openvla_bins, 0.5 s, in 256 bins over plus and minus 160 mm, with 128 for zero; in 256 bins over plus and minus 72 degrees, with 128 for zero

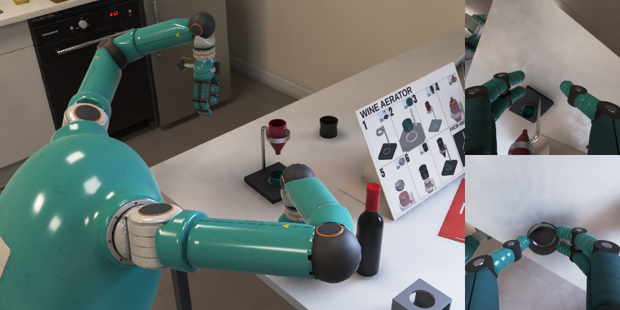R 151 249 1341, 6 84 55, 98 6 -20, 34, tips 0 -26 145, 12 26 147, -12 25 146. L -66 -143 1649, 6 84 54, 37 -52 77, 46, tips 0 32 145, 12 -31 147, -12 -31 147. Base. Camera 979, -6 -84 -54

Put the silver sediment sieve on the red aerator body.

125 76 98 128 133 131 39 128 128 128 128 128 128 128 128 128 128 128 128 128 128 128 92 128 128 128 128 128 128 128 128 128 128 128 128
